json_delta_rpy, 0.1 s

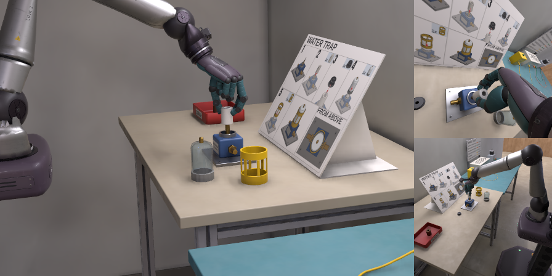R 585 5 119, 0 0 -100, 80 -60 0, 18, tips 15 28 124, 24 59 125, 7 64 125, -11 43 56, -22 41 51. Base. Camera 137 -1566 494, 23 94 -26, 97 -25 -3

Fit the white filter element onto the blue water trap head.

{"arm": {"position": {"x": -0.1, "y": 0.0, "z": -2.0}, "grip": 0.04}}
